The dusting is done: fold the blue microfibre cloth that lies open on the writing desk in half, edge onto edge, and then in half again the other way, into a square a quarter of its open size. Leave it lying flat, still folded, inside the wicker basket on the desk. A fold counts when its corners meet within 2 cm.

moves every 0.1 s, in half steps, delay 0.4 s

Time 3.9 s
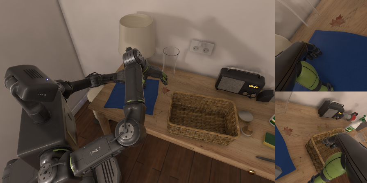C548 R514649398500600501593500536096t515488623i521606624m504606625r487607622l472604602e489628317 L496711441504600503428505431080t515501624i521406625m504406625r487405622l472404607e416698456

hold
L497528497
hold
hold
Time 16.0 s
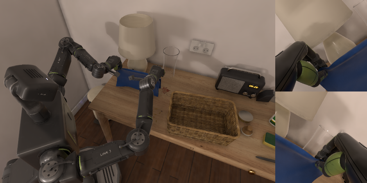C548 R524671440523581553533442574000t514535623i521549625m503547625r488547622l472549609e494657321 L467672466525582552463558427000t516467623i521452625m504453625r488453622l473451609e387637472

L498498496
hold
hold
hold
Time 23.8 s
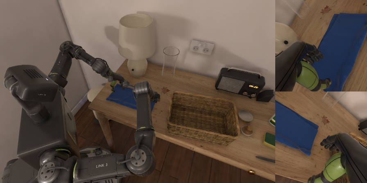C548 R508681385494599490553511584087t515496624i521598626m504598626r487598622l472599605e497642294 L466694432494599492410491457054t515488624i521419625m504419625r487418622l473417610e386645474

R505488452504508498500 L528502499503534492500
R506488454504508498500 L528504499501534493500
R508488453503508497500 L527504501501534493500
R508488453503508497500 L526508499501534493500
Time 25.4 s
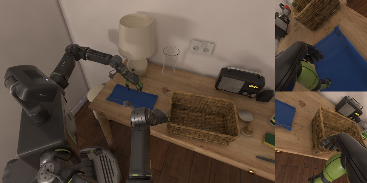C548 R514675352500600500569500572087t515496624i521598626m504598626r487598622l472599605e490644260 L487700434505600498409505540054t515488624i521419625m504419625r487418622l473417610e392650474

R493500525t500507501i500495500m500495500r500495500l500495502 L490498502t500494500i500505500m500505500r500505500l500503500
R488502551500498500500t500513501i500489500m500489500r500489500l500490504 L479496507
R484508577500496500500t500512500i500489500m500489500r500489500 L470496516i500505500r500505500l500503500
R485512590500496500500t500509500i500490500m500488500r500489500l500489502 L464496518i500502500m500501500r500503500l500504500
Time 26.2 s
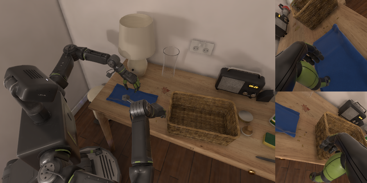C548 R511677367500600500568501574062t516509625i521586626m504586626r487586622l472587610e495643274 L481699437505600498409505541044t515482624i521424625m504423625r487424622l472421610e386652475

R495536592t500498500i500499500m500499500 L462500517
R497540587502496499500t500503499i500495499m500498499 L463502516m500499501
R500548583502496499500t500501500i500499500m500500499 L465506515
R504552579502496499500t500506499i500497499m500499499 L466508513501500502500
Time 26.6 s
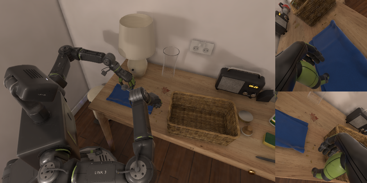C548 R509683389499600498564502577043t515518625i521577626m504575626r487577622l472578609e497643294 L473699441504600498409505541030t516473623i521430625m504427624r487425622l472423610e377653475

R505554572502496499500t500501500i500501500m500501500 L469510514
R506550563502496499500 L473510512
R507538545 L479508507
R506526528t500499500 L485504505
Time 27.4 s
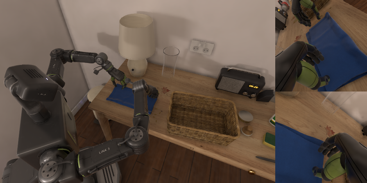C548 R511702419499600498560502580039t515520624i521574625m504575625r488575622l472577609e493654323 L461703447503600498409504541040t515480624i521425625m504426625r487425622l472423610e364658474

L499498498
R499500498 L499500498
R499514498 L499516498
R498530496 L499530498
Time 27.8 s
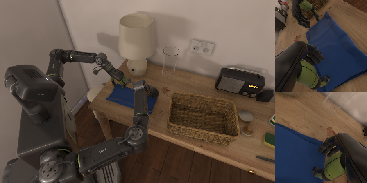C548 R511703419499600498560502580040t515519624i521574625m504575625r488575622l472577609e493654324 L461703447503600498409504541040t515480624i521425625m504426625r487425622l472423610e364658474

R498532496 L499530498
R499524498 L499522498
R499514498 L499514498
R499508498 L498510496
hold
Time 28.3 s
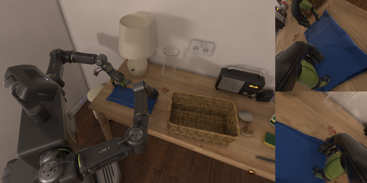C548 R511708419499600498560502580040t515519624i521574625m504575625r488575622l472577609e493657323 L461708447503600498409504541040t515480624i521425625m504426625r487425622l472423610e364659474

hold
Lt501501500
hold
hold
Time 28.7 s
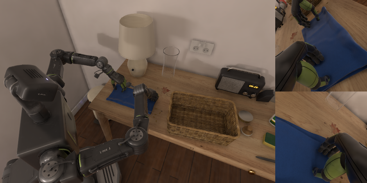C548 R511710419499600498560502580040t515519624i521574625m504575625r488575622l472577609e493658324 L461711447503600498409504541040t514480624i521425625m504426625r487425622l472423610e364659474

R500498500 L501500502
R502498505m500499501 L502500505
R504498509 L504500509
R502500510 L505498511
R502500510 L504498509t500501501
R503498507i501501501m499501500 L503500507
L502500504
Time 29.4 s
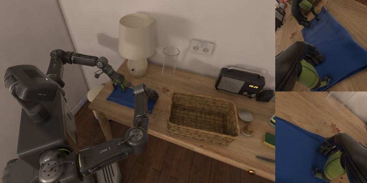C548 R512710420499600498560502580040t515519624i521574625m504574626r488575622l472577609e493658325 L461711448503600498409504541040t516480624i521425625m504426625r487425622l472423610e364659474

Lt499502500
Ri500501500m500501500 Lt498502500m500499500
hold
hold
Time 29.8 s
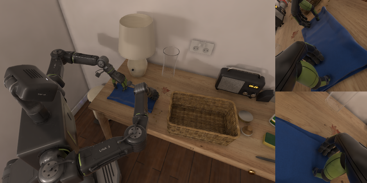C548 R512710422499600498560502580040t515519624i521574626m504574626r488575622l472577609e492658327 L462711450503600498409504541040t516480625i521425625m504426625r487425622l472423610e365659474

R500500500 L500500500t498502500
L500502500
R500500500 L500502500t498502499
R500500500m501501500
R501500502i499500499 L501502502
Lt499500500r500504500l500503500
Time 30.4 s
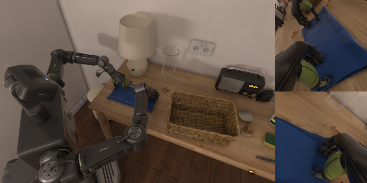C548 R512710422499600498560502580040t515519624i521574626m504574625r487575622l472577609e492658327 L462711450503600498409504541041t515481625i521425625m504426625r487425622l472423610e365659474

R500500500 L500500500t500495500i500502500m500501500r500505500l500505500
R500500500i500501500 L500500500t501491499i500504500m500502500r500505500
R501500502m500502500 L501500502t501489499i500505500m500503500
Lt501492499r500502500l500502500
R502498499i500501501 L500500500t500497500m500503500r500503500l500503500
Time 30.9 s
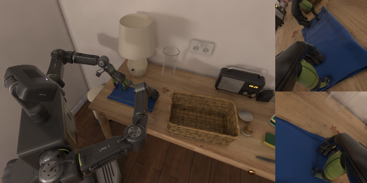C548 R512711423499600498560502580040t515519624i521574625m504574625r487575622l472577609e492659328 L463711451503600498409504541041t515481624i521426625m504426625r487427622l472424610e365659474

R502498499m499501500 L500500500t500501501m500503500r500504500l500504500
Rm499501501
R500500500i501501500 L501500502t499502501l500503500
R501500502 Lm500502500r500502500
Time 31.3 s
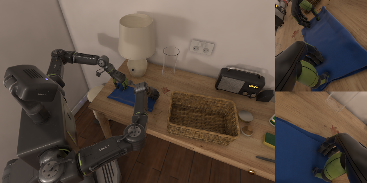C548 R513711423499600498560502580040t515519624i521574625m504575625r487575622l472577609e491659328 L463711451503600498409504541028t516471623i521430625m504428625r487431622l472428610e365659474

Ri500502500 L501500502
Lt499502500r500502500l500501500
R500500500m500501500 L500500500m500502500
R501500502 L500500500
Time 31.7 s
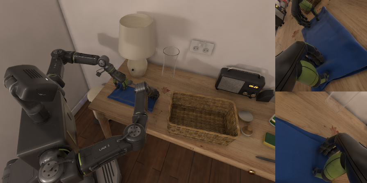C548 R513711424499600498560502580040t515519624i521574625m504575625r487575622l472577609e491659329 L463711452503600498409504541027t516472624i521430625m504430625r487434622l472432610e366659474

hold
R500500500 L501500502
R502500499
R503500501
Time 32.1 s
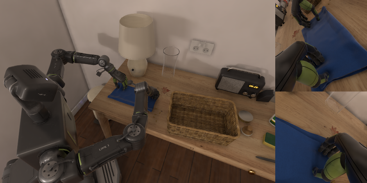C548 R513711424499600498560502580040t515519624i521574625m504575625r487575622l472577609e491659329 L463711452503600498409504541028t516473624i521430625m504431626r487436622l472434610e366659474

Rm501501501 L498500501
hold
hold
L500500500
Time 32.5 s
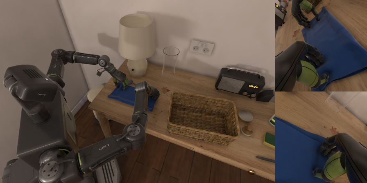C548 R513711425499600498560502580040t515519624i521574625m504575625r487575622l472577609e490659330 L464711453503600498409504541028t516473624i521430625m504431626r487436622l472434610e366659474

hold
R499496498t500498501i500503501m500503500r500502500l500502500 L499496498t499501500
R499474498 L499474498t499503501i500499501m500499500r500497500l500498500
R499452498t500493500i500507500m499507499r500506500l500505500 L499452498500496500500t499506501i500496501m500496500r500492500l500492500
R500450496502498499500t500495500m499505500 L498450496501486502500t500512500i500490500m500489499r500489500l500487500
R499466494502496499500t500497499i500503499m500503500 L498460495501474502500m500490500r500488500l501487499
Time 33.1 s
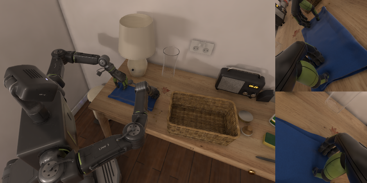C548 R513710425499600498560502580043t515518625i521576626m505576626r487576622l472578609e490659330 L464711453503600498409503541028t515474624i521430625m504431626r487436622l472434610e366659474

R499480492500496500500 L497472493502468504500t500507500m500493500r500490500l500491499
R496488491500496500500i500499500m500499500 L497478493500466504500
R495490489502494499500 L496482491500464504500i500499500l500498500
R496490486502494499500 L495486489500464504500
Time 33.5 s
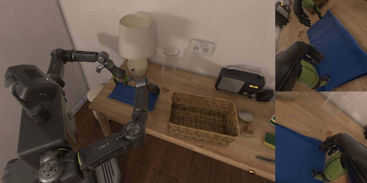C548 R514702425499600499559501581053t515513625i521581625m504581625r487581622l472582609e491655329 L463702453502600499404503528049t515485624i521421625m504421625r487423622l473420609e365658474

R497492484502496499500 L494488485500466504500
R496494482502496499500 L492488486500466504500
R496494482500496500500 L492490486502464504500
R496494482500494500500 L491492484502464504500e515488500
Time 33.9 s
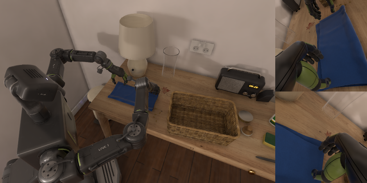C548 R513700423500600500556500583052t515514624i521581625m504580625r487581622l472582609e492654326 L463699451500600499400500505052t515487625i521420625m504420625r487419622l472417609e365657474

R496496482502494499500 L490494483500464504500e516484502
R496496482502496499500 L490494483500464504500
R495496483502496499500 L490496483500464504500
R495496485502496499500 L491498484501464502500
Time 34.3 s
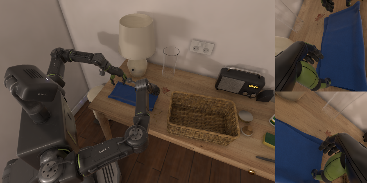C548 R512699419500600500553500585052t515514624i521580625m504580625r487581622l472582609e494654322 L461697449498600499402497479052t515487625i521420625m504420625r487419622l472417609e367656474

R497498484500494500500 L490500483503466501500
R497500484500494500500 L489500481504466498500
R495502485 L488502477504464498500
R496502482502496499500 L487504475504464498500
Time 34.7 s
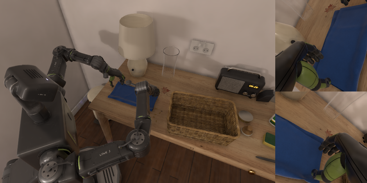C548 R512699416501600501550498586052t515514624i521580625m504580625r487581622l472582609e495654318 L459697446496600498412496453052t515487625i521420625m504420625r487419622l472417609e372653475

R496502482502494499500 L487508475504464498500
R496502482 L486508473504464498500e552478494
R495504483501496502500 L485510472504464498500
R495506483502494499500 L485510472504466498500
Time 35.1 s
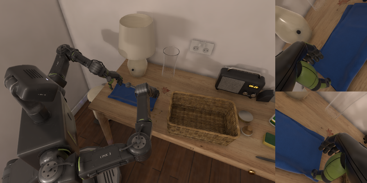C548 R511700413501600502547498588052t515514624i521580625m504580625r487581622l472582609e496654314 L457698441498600499427498432052t515487625i521420625m504420625r487419622l472417609e380650475

R497506484 L485514472504468498500
R498506486500496500500 L487512475504470498500e555482487
R497504488 L489508481502476499500e544478485
R498502490 L494504485502484499500e530482489
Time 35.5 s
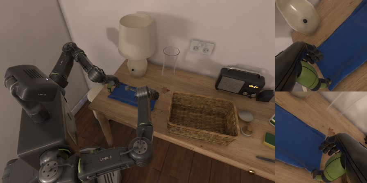C548 R510701410501600503544497590052t515514624i521580625m504580625r487581622l472582609e497655310 L454700436500600501447501415052t515487625i521420625m504420625r487419622l472417609e392646473

L496502491500492500500
hold
R497496499502498499500
hold
